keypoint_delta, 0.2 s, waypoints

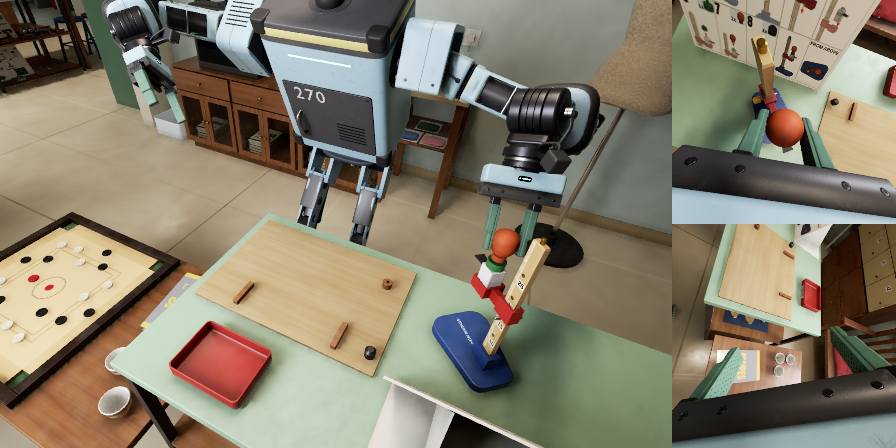R -364 333 792, 43 66 -61, -10 -64 -76, 110. L 285 381 426, -14 86 -50, -95 3 31, 39. Base. Camera 638, 3 63 77, 100 -4 0

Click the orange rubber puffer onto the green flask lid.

R500500501500500500499500500 L500504500537499488463501512 B500500500
